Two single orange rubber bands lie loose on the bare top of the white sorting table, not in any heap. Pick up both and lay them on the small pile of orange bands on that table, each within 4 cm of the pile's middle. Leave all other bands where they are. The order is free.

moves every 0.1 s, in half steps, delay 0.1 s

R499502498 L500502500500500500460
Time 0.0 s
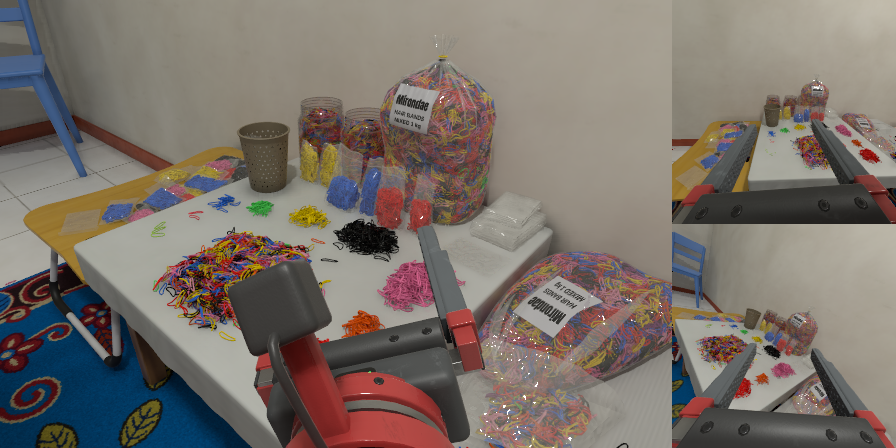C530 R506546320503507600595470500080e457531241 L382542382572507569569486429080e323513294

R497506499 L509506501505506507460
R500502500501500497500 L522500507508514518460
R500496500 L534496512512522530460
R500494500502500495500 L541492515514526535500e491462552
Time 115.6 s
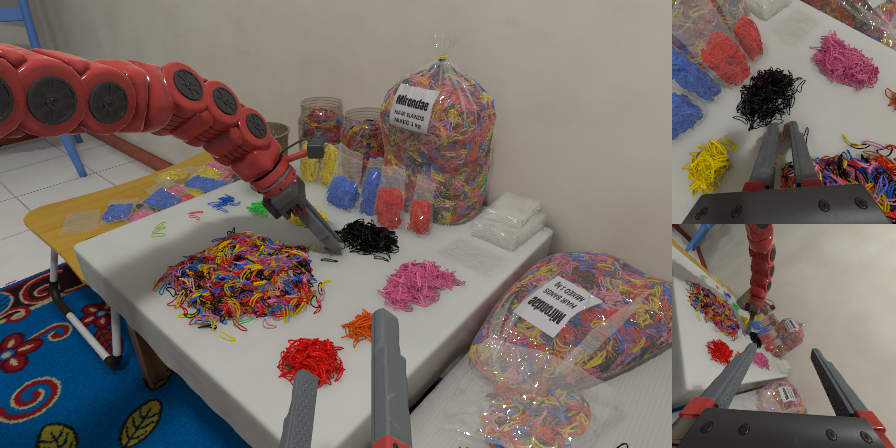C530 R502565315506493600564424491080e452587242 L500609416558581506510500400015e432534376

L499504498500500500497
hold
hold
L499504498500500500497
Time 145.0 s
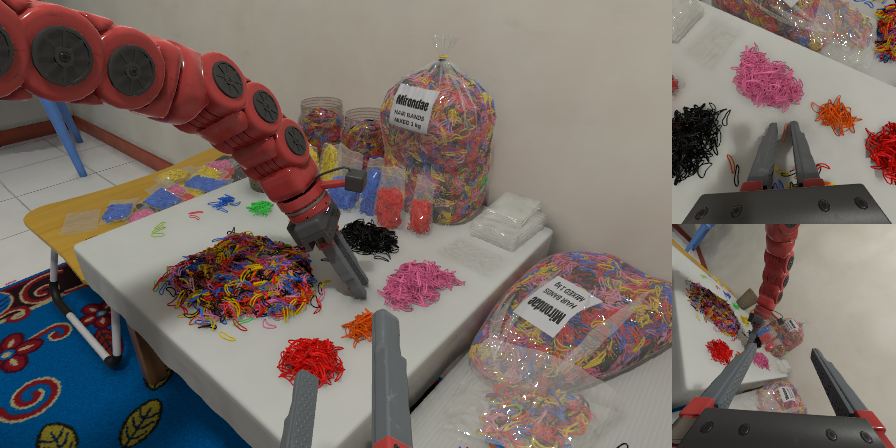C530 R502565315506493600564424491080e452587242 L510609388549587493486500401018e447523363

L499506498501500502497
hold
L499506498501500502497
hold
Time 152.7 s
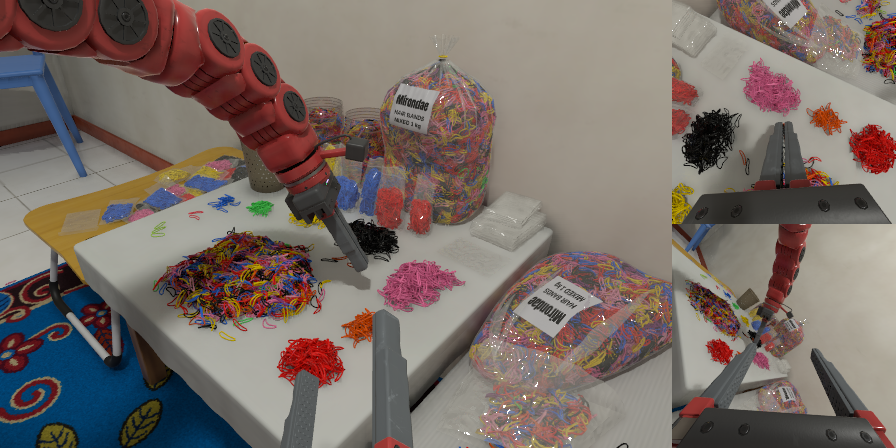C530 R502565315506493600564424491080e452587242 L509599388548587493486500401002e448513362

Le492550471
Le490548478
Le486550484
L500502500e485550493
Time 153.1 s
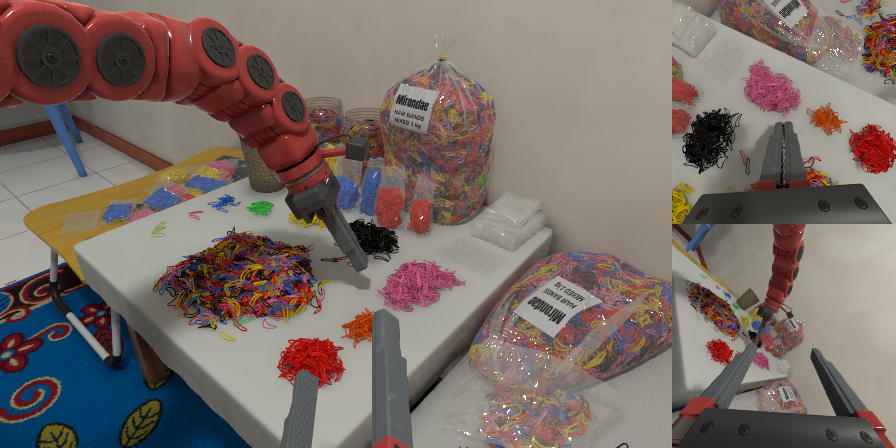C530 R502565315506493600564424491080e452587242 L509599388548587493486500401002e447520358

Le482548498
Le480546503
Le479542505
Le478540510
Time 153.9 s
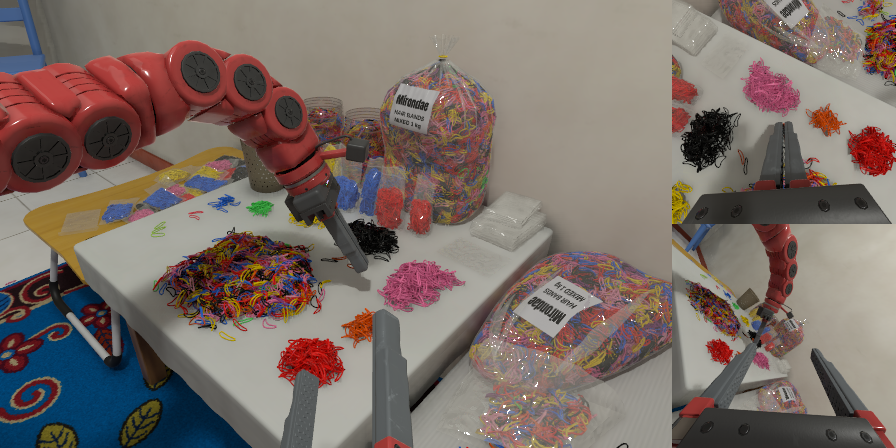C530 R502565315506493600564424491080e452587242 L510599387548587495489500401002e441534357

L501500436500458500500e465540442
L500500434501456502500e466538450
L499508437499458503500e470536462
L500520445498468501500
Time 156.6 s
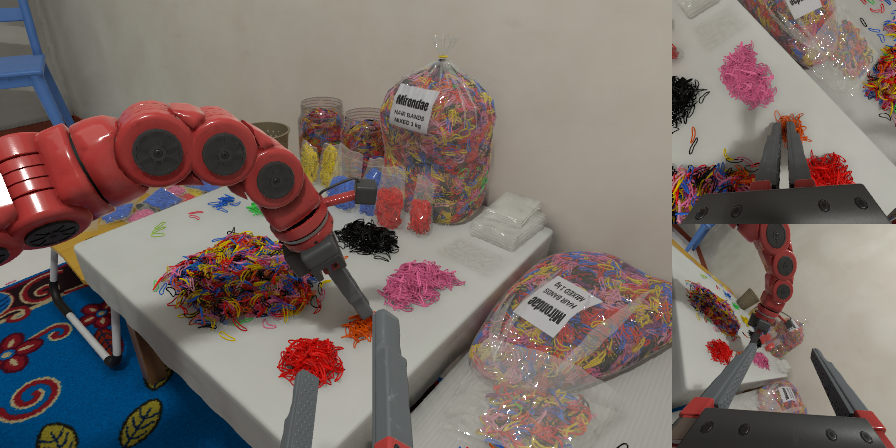C530 R502565315506493600564424491080e452587242 L510605371546588510522500402013e433547344

hold
L496492499
L489480498
L479462505
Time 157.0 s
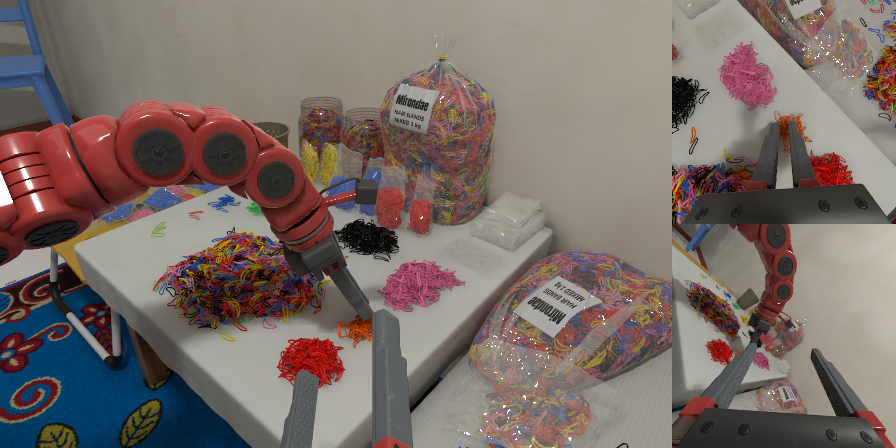C530 R502565315506493600564424491080e452587242 L510604371546588510522500402013e433547344

L468450524499498498505e467484539
L463452557499494498500e470482547
L466462597501490497500
L472482628501488496497
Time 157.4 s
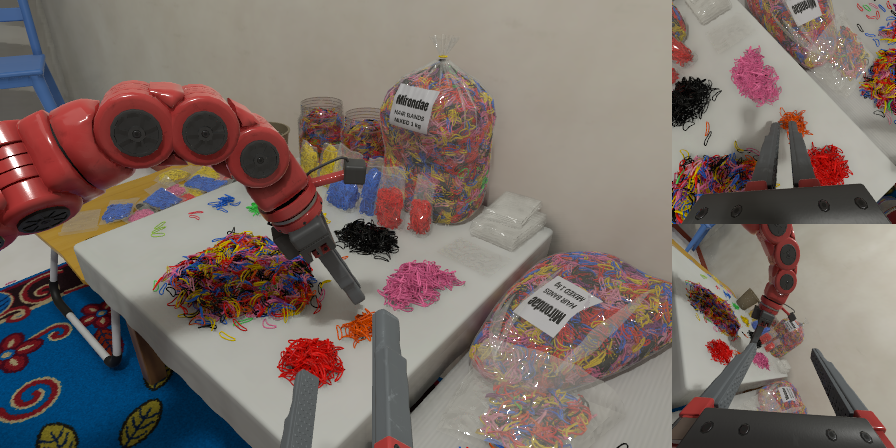C530 R502565315506493600564424491080e452587242 L506598374546588511523500403018e428545348

L475502642501488496500
L478518637501488496500
L477528624501488497500
L480528602
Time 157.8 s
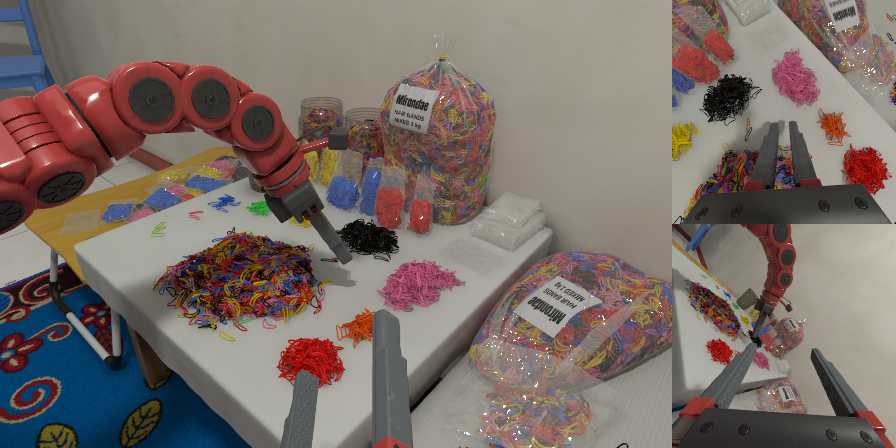C530 R502565315506493600564424491080e452587242 L502596394547587513529499404015e430542355

L487524579504492499500
L491516552
L495508529
hold
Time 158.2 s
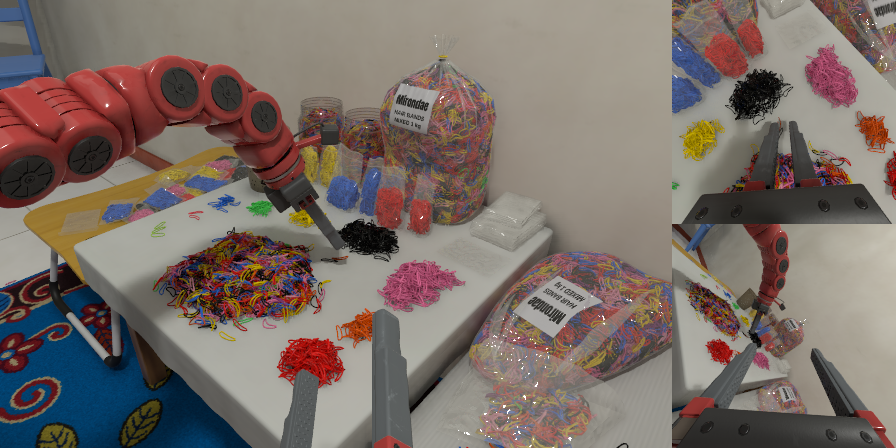C530 R502565315506493600564424491080e452587242 L500600408548586516533499406015e435538360

hold
hold
hold
hold
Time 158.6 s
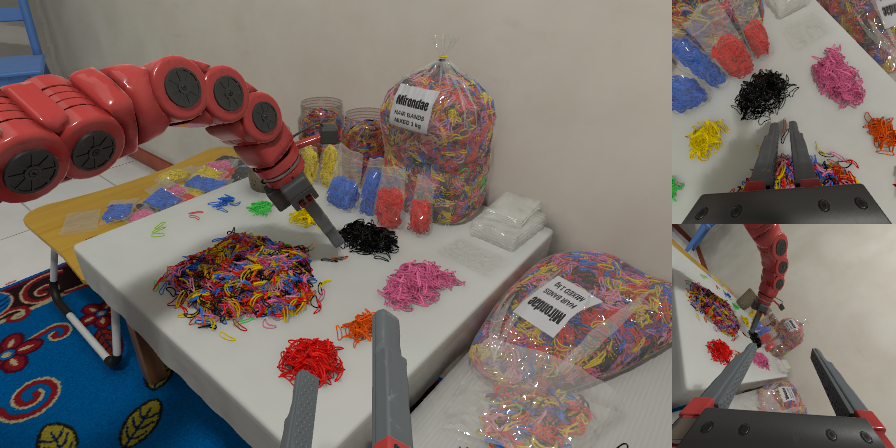C530 R502565315506493600564424491080e452587242 L500601409547586517533500406015e435538360

hold
hold
hold
hold
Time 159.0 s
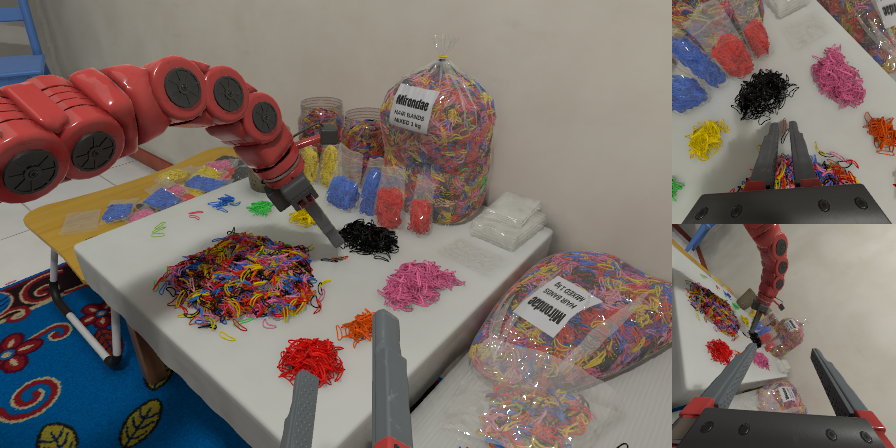C530 R502565315506493600564424491080e452587242 L500601409547586517533500406015e435538360

hold
hold
hold
hold
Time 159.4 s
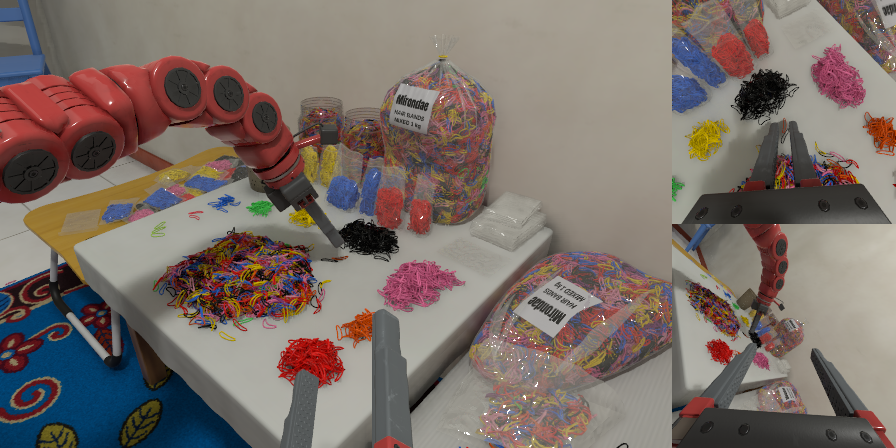C530 R502565315506493600564424491080e452587242 L500601409547586517533500406015e435538360

hold
hold
hold
hold
hold
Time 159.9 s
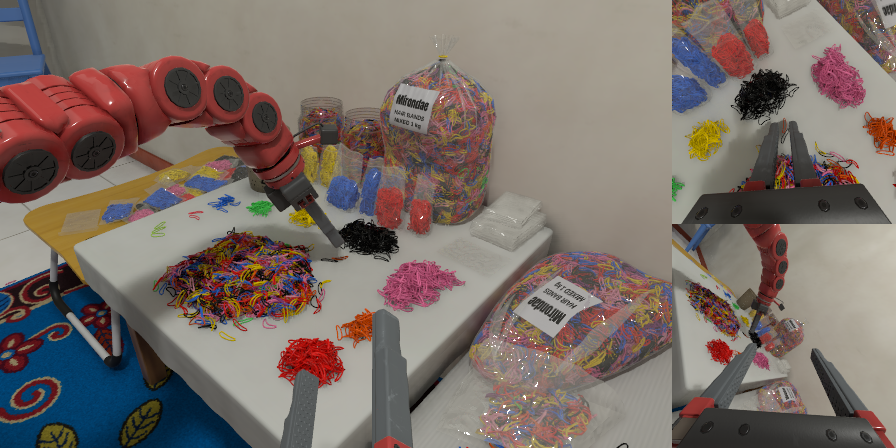C530 R502565315506493600564424491080e452587242 L500601409547586517533500406015e435538360

L508514504
L513528508
L520540508
L520540510
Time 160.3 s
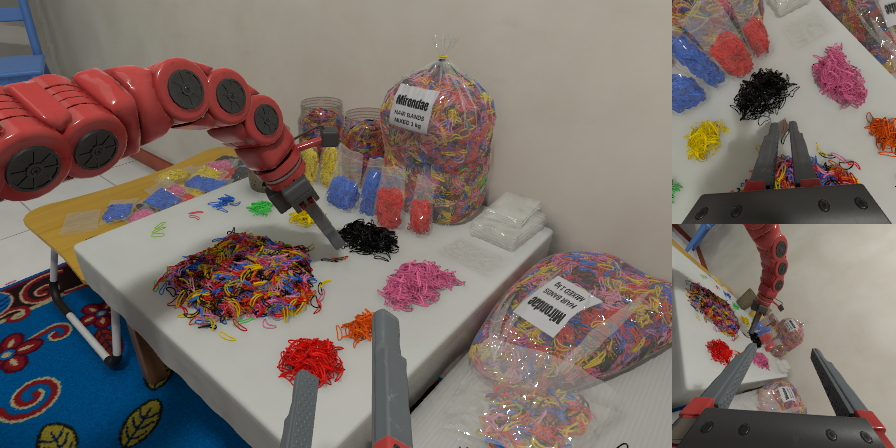C530 R502565315506493600564424491080e452587242 L500603410547587517533500406015e436538360

L512540504
L506530504
L503520501
hold
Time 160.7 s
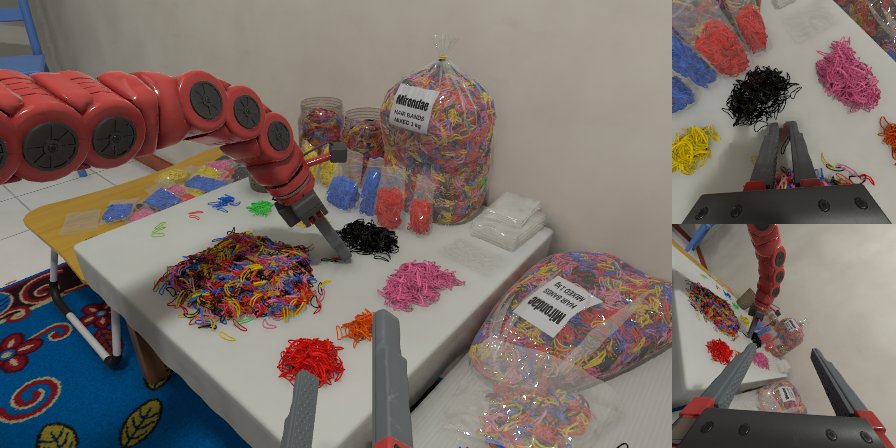C530 R502565315506493600564424491080e452587242 L503609411547587517533500406015e440537362

hold
hold
L500504500500500500497
L500504500500500500509
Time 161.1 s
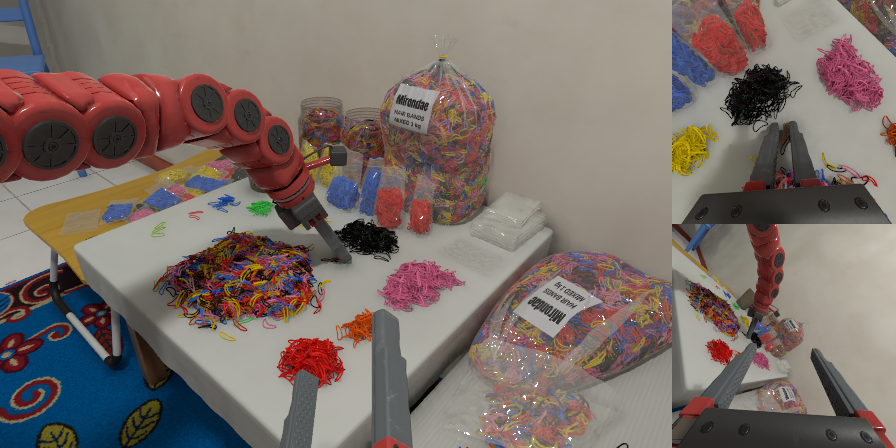C530 R502565315506493600564424491080e452587242 L503609411547586517533500406015e440537362

hold
L501504502500500500497
hold
hold
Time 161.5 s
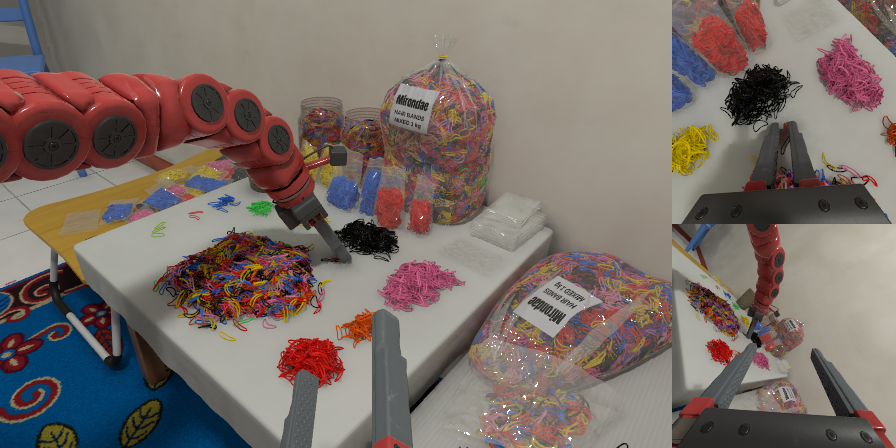C530 R502565315506493600564424491080e452587242 L503609411547587517533500406013e440537363

hold
hold
hold
hold
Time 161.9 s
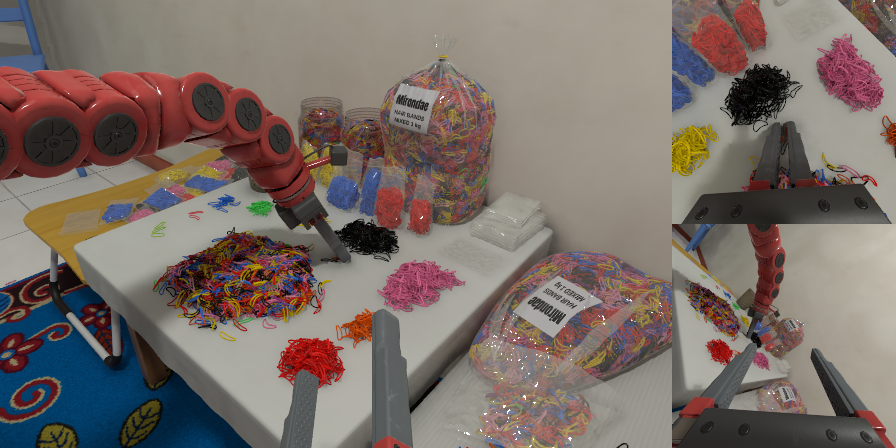C530 R502565315506493600564424491080e452587242 L503609411547587517533500406009e440536363

hold
hold
hold
hold
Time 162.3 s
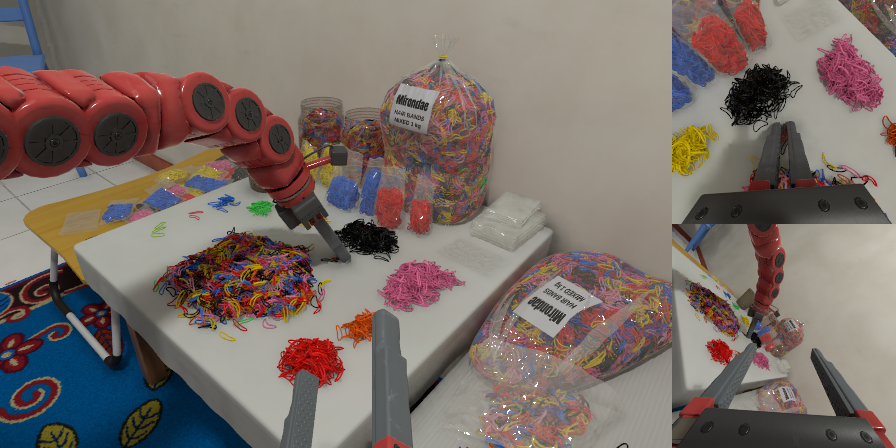C530 R502565315506493600564424491080e452587242 L503609411547587517533500406009e440536363

hold
hold
hold
hold
hold
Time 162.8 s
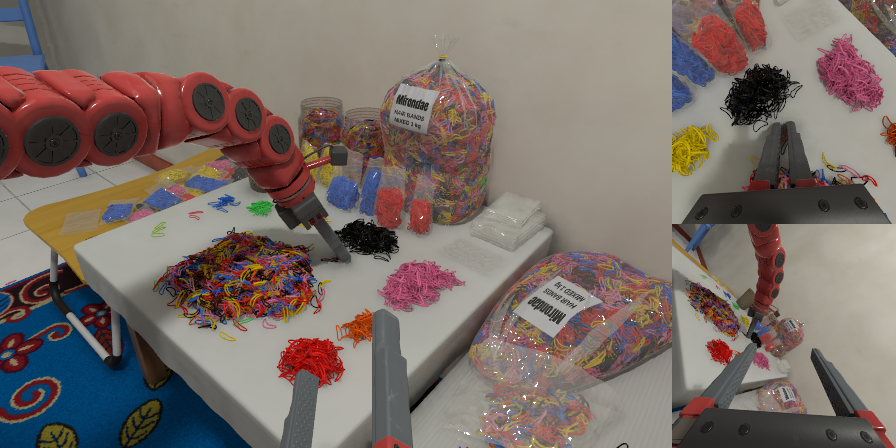C530 R502565315506493600564424491080e452587242 L503609411547587517533500406009e440536363

L503504501501500497500
L501504504501504497500
L504504505501510496500
L505504509502518493500
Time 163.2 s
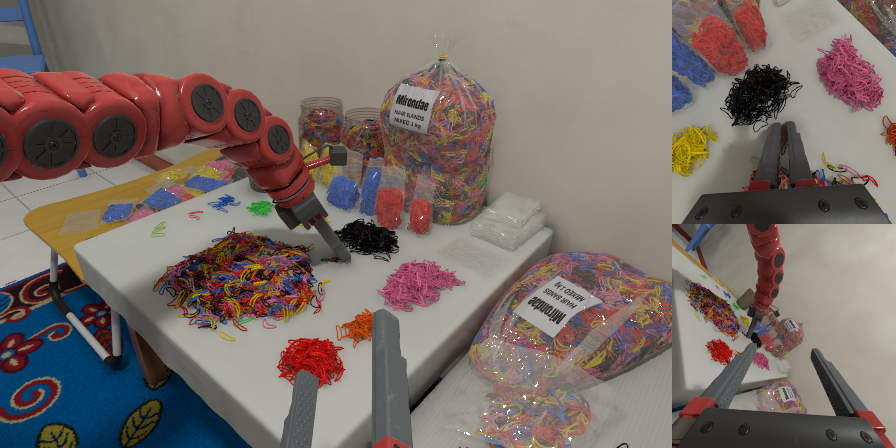C530 R502565315506493600564424491080e452587242 L503609411548586516533500405009e440537363

L508502510502522493500
L512502504502522493500
L516502497502516493500
L517502488500512494500
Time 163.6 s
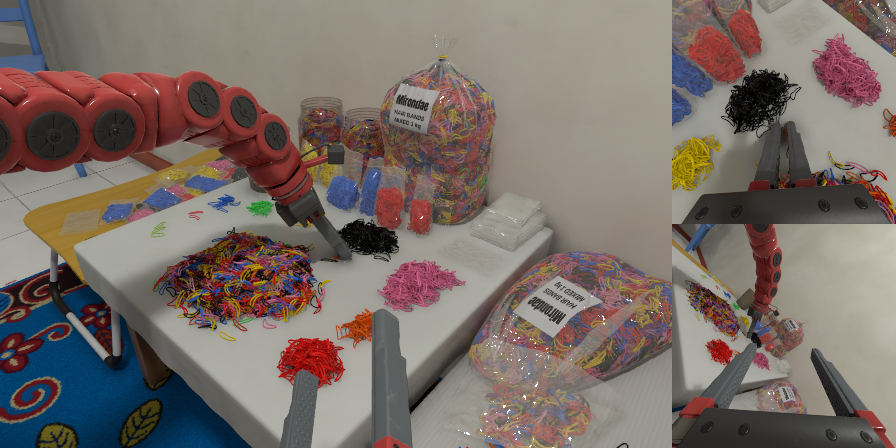C530 R502565315506493600564424491080e452587242 L504609412552585512523500403009e438537367

L518502483
L517502481501504497500
L517502481
L514504485
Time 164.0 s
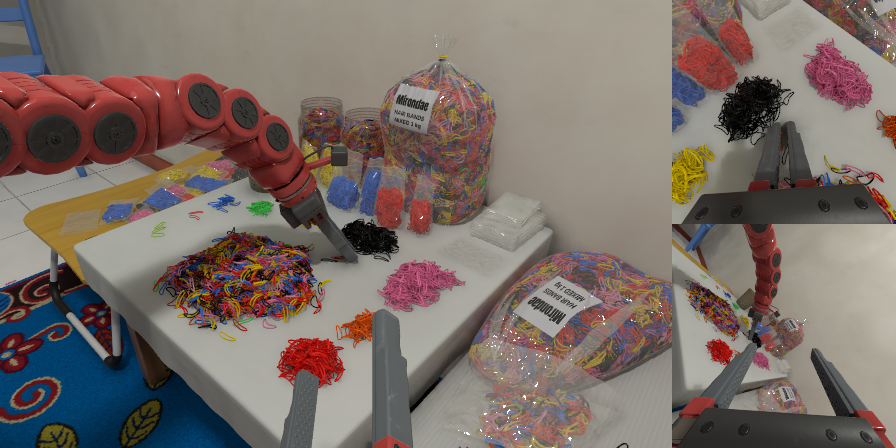C530 R502565315506493600564424491080e452587242 L507609410554584510519500402009e438538368

L511502488
hold
L504502494
hold
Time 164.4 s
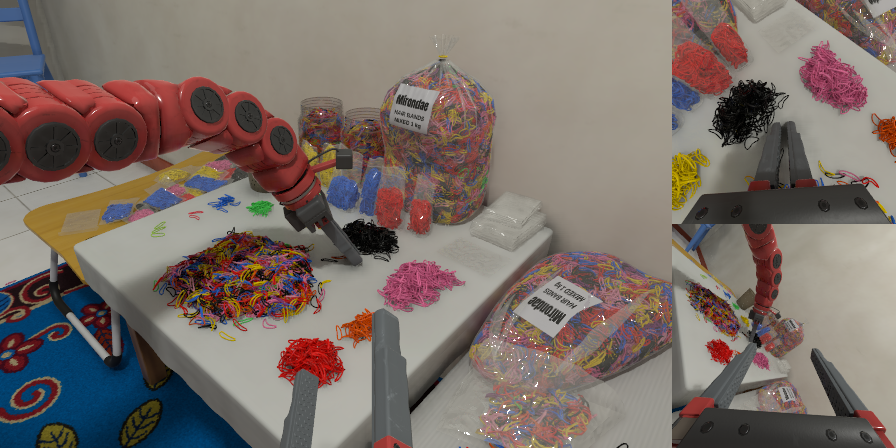C530 R502565315506493600564424491080e452587242 L508609408554584510519500402009e438539366

hold
hold
hold
hold
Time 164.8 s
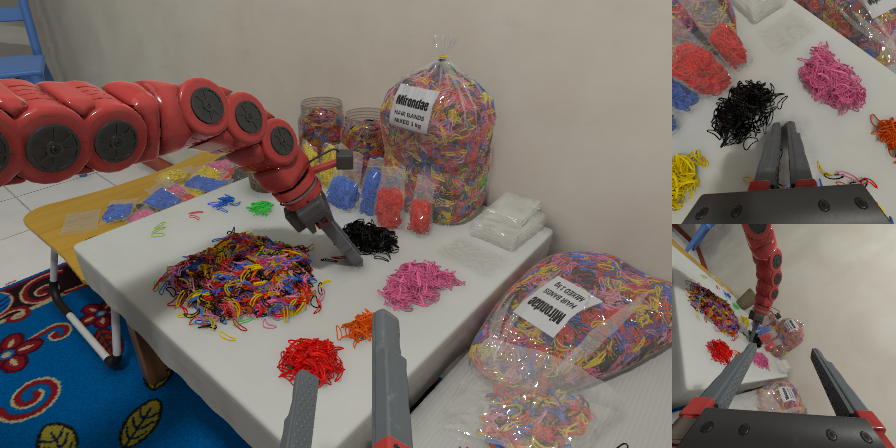C530 R502565315506493600564424491080e452587242 L508609408554584510519500402009e438539366

hold
hold
hold
hold
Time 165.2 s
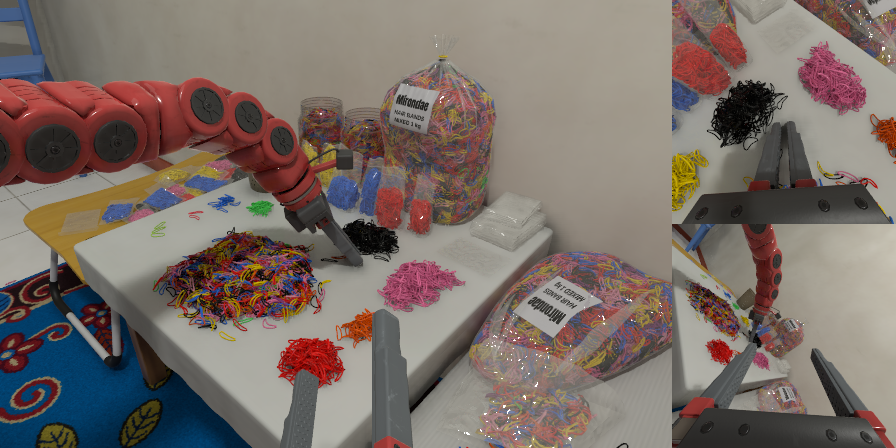C530 R502565315506493600564424491080e452587242 L508609408554584510519500402009e438539366

hold
hold
hold
hold
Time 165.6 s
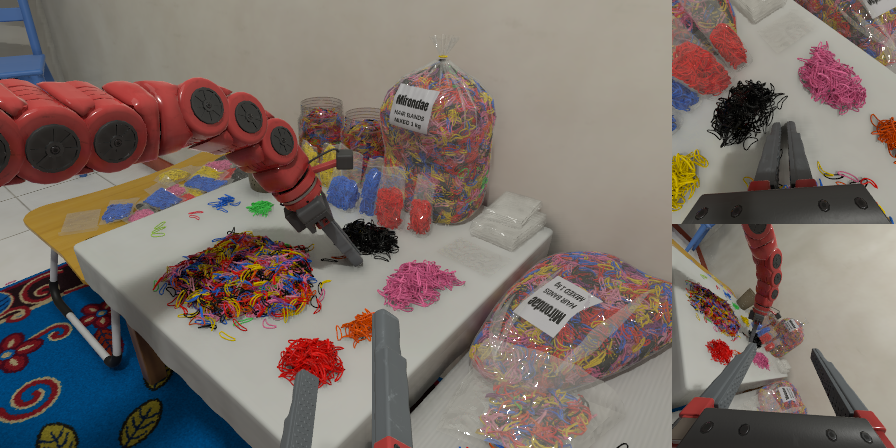C530 R502565315506493600564424491080e452587242 L508609408554584510519500402009e438539366

hold
hold
hold
hold
hold
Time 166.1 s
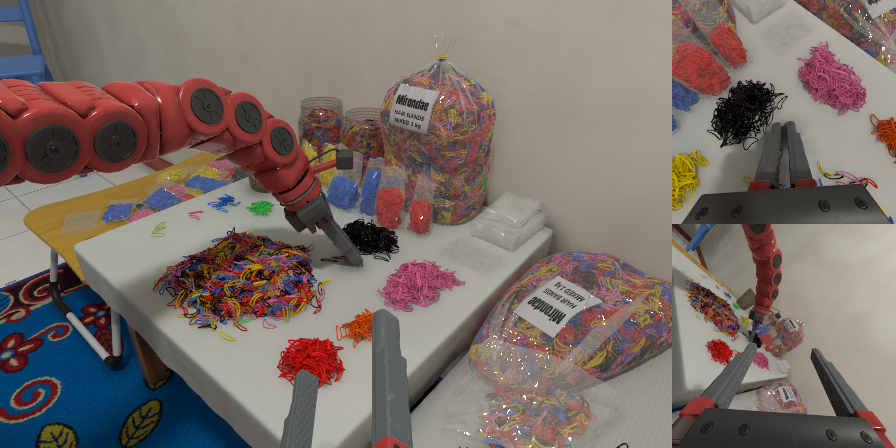C530 R502565315506493600564424491080e452587242 L508609408554584510519500402009e438539366

hold
L500492500500500500506
L498480501
L484472510500494500500
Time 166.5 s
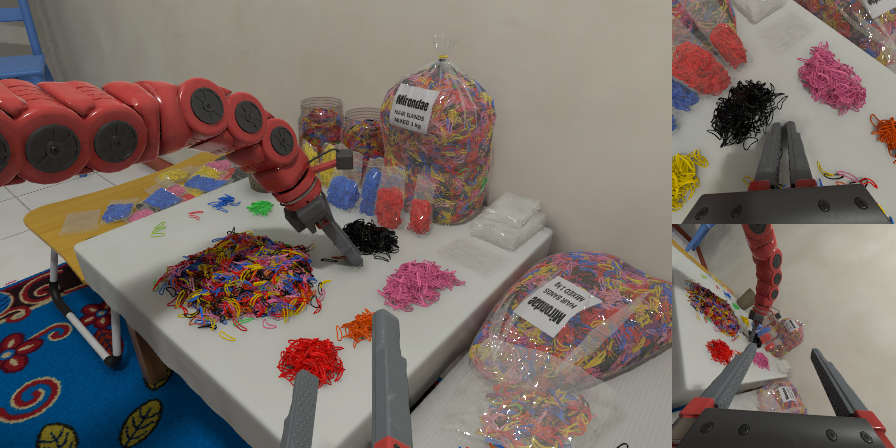C530 R502565315506493600564424491080e452587242 L508609408554584510519500402014e438539366

L470472517499488503500
L463482521499486503500
L462494519499486503500
L475498513
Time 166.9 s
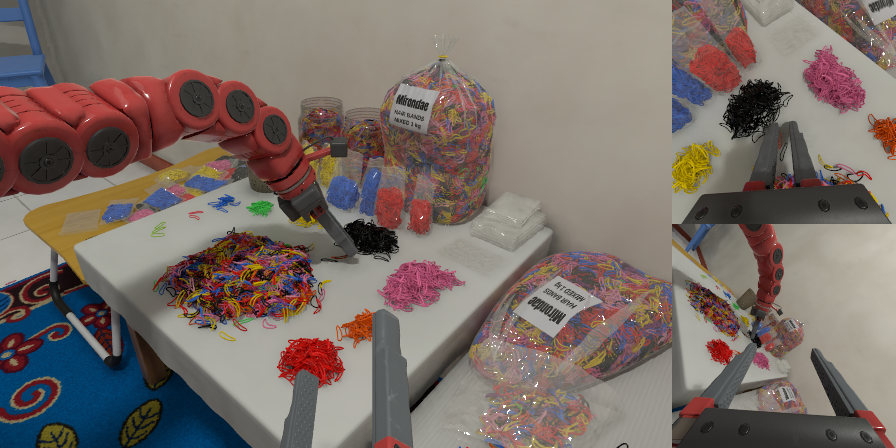C530 R502565315506493600564424491080e452587242 L505605410552584512523500403015e436540365

hold
hold
L496502501
hold
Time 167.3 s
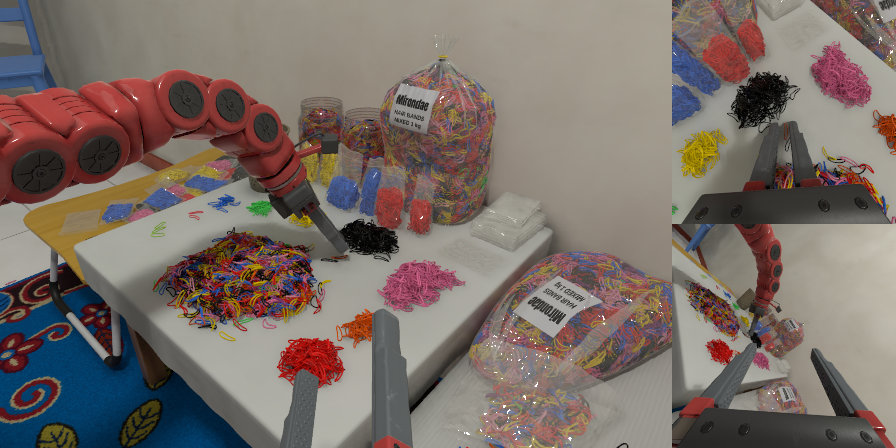C530 R502565315506493600564424491080e452587242 L502605411552584514527500404015e433542365

hold
hold
L500500500
hold
hold
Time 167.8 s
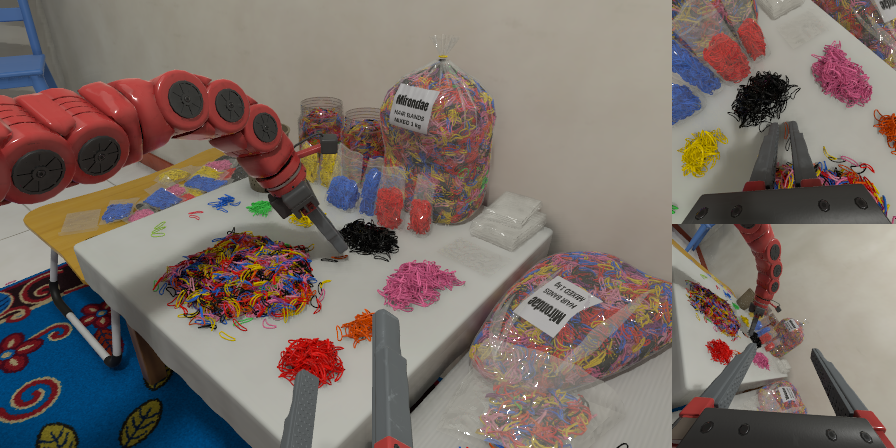C530 R502565315506493600564424491080e452587242 L502605411552584514527500404015e433542365

hold
hold
hold
hold
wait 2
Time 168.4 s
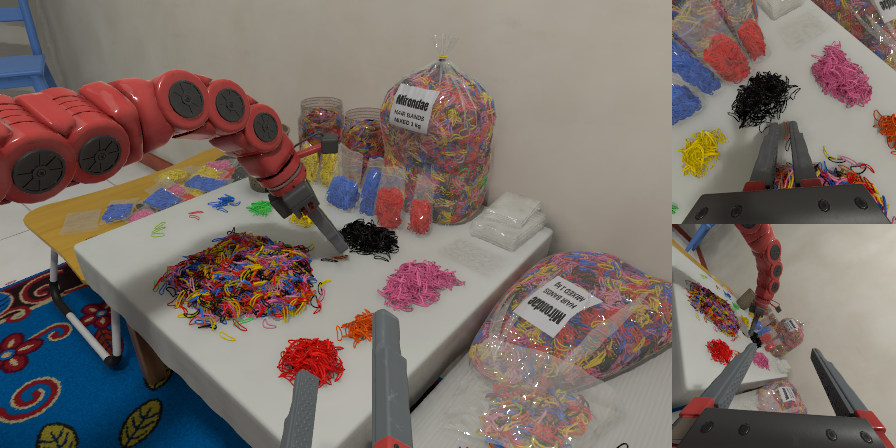C530 R502565315506493600564424491080e452587242 L502605411552584514527500404015e433542365

hold
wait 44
L502506499
L504514499
L506520498
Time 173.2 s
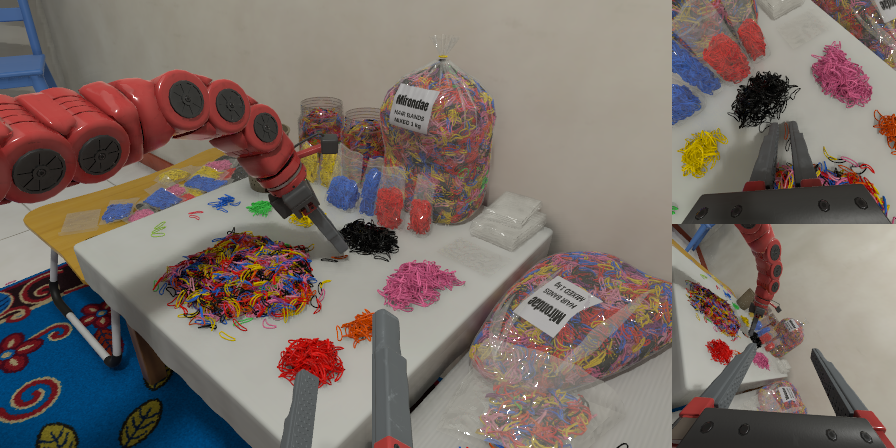C530 R502565315506493600564424491080e452587242 L502605411552584514527500404015e434542365

L505524496
L505522496
L504520499
hold
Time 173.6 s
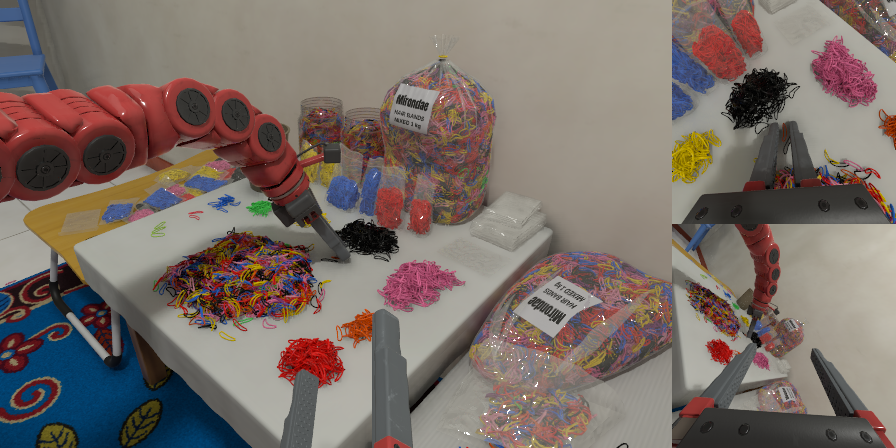C530 R502565315506493600564424491080e452587242 L503609411552585514526500404015e435542365

hold
hold
L498506501500498500497
hold
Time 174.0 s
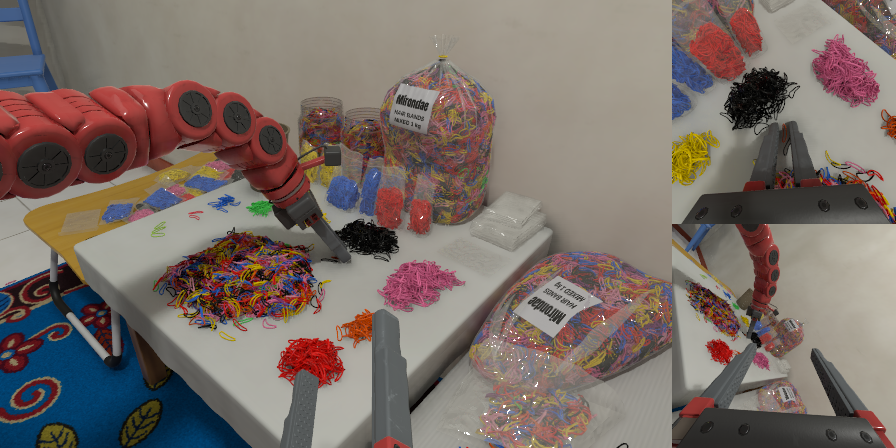C530 R502565315506493600564424491080e452587242 L503609411552584514526500404015e435542365

L499506498500498500497
L499506498
L499506498500500500497
hold
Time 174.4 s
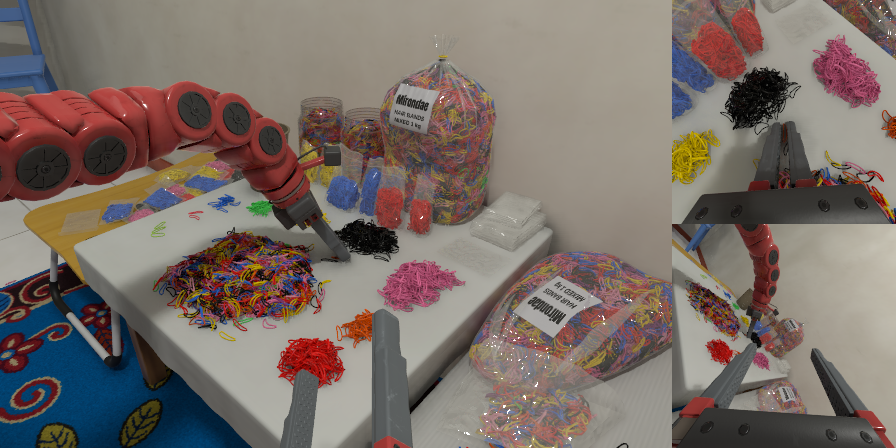C530 R502565315506493600564424491080e452587242 L503609411552584515527500404004e435542364

L498506501500500500505
hold
hold
hold
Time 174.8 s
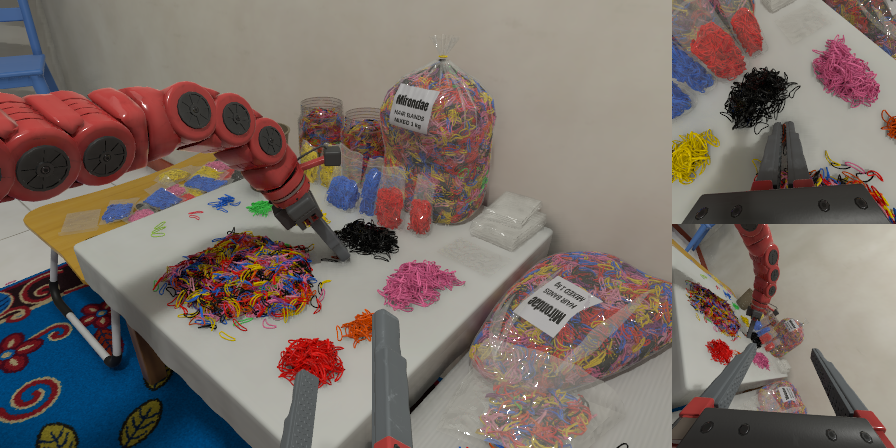C530 R502565315506493600564424491080e452587242 L503609411552584515527500404006e435542364

hold
hold
hold
hold
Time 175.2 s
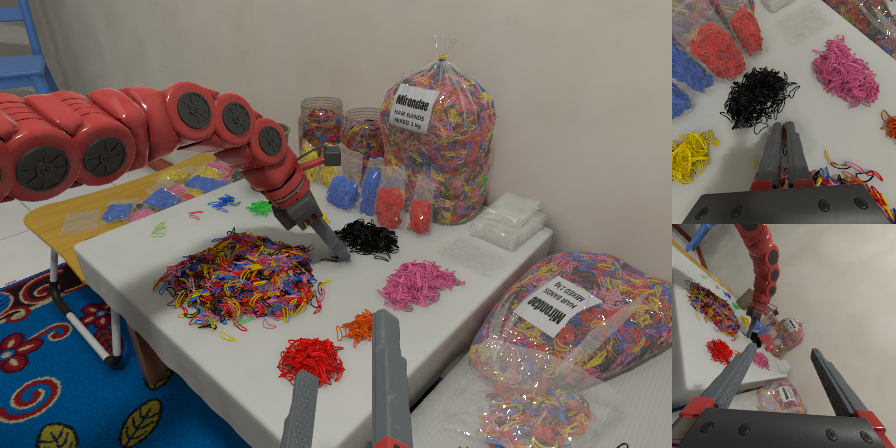C530 R502565315506493600564424491080e452587242 L503609411552584515527500404006e435542364

hold
hold
hold
hold
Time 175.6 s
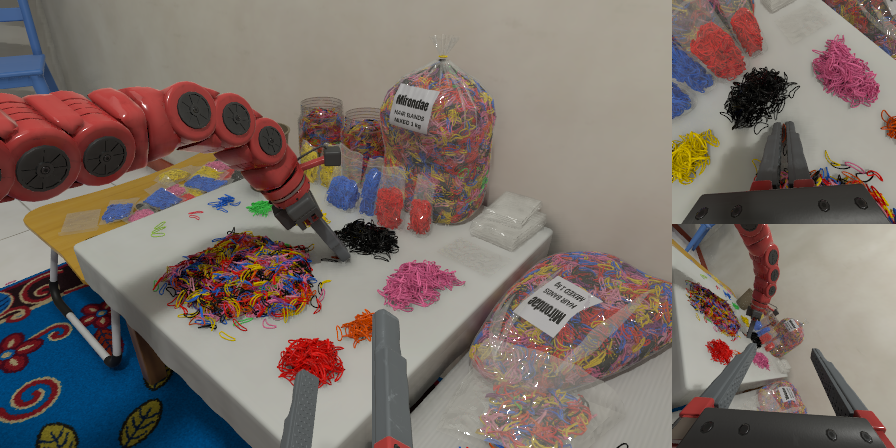C530 R502565315506493600564424491080e452587242 L503609411552584515527500404006e435542364

hold
hold
hold
hold
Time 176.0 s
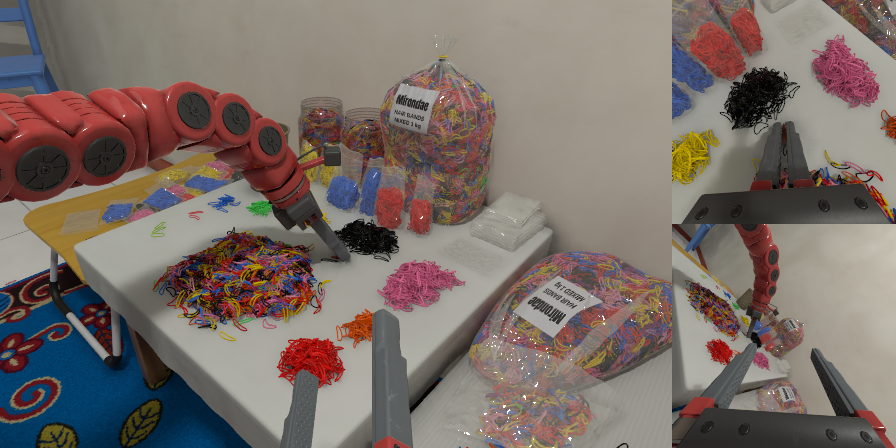C530 R502565315506493600564424491080e452587242 L503609411552584515527500404006e435542364

hold
hold
L502506499
L508506497
L511506496
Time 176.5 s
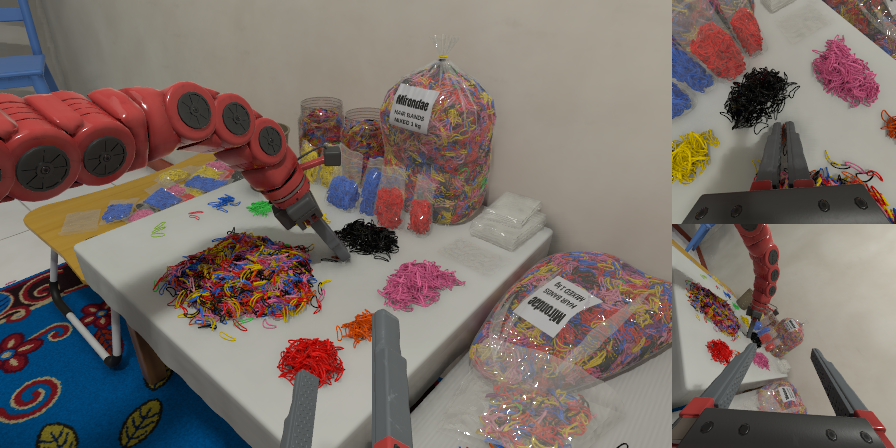C530 R502565315506493600564424491080e452587242 L503609411552584515527500404006e435542364

L517504494
L518504492
L519504489
L517504488
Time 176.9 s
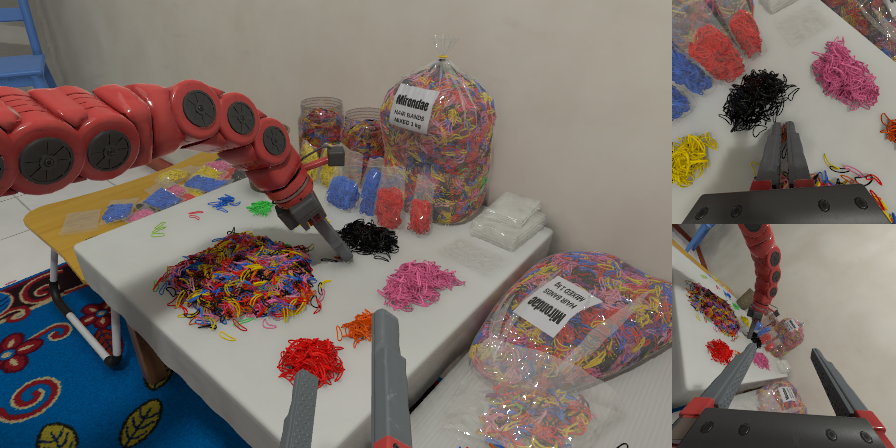C530 R502565315506493600564424491080e452587242 L505609411552584515527500404007e437541364

L516504486
L516504486
L516504484
L514504485
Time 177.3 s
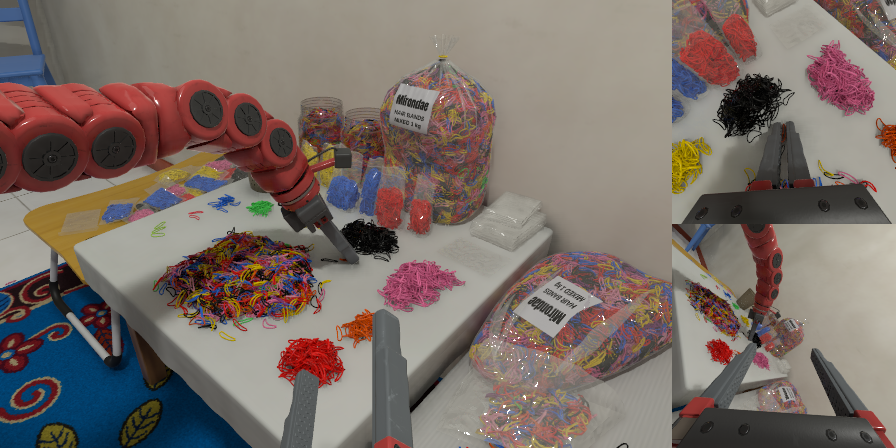C530 R502565315506493600564424491080e452587242 L507609409551585515527500404006e439540363

L512504487
L509504490
hold
hold
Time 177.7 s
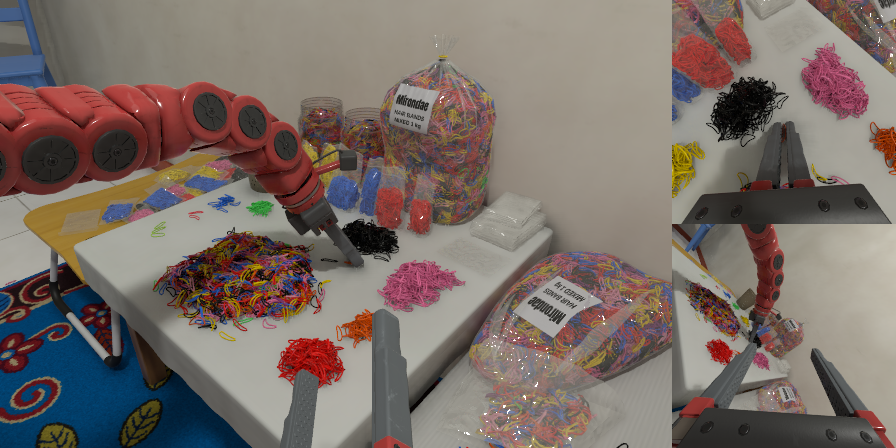C530 R502565315506493600564424491080e452587242 L508609407551585515527500404007e440540362

hold
hold
hold
hold
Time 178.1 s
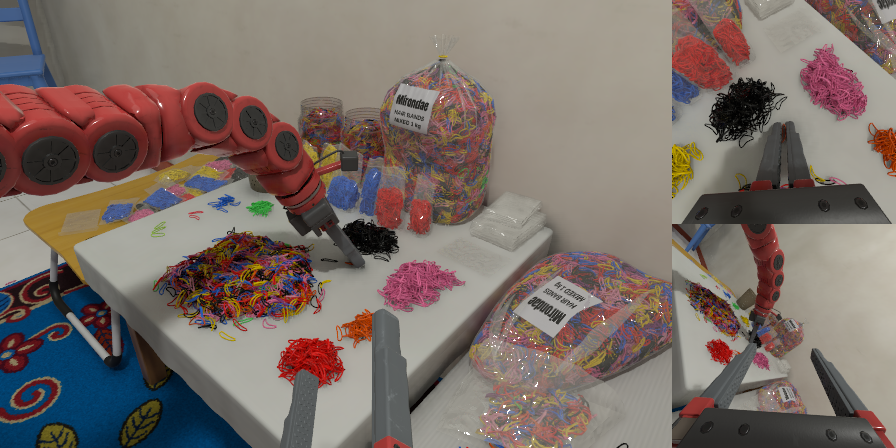C530 R502565315506493600564424491080e452587242 L509609406551585515527500404006e440540361

hold
hold
hold
L501504497
L501504491
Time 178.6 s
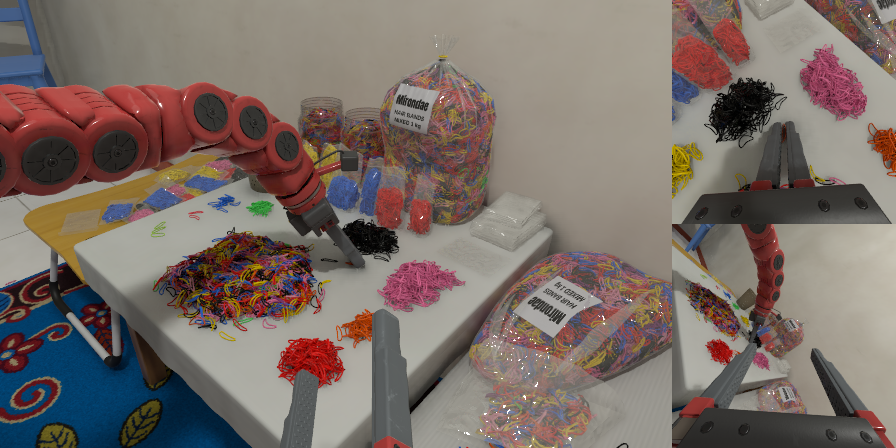C530 R502565315506493600564424491080e452587242 L509609406551585515527500404007e440540361

L501504485
L501504478
L500504477
L501504472
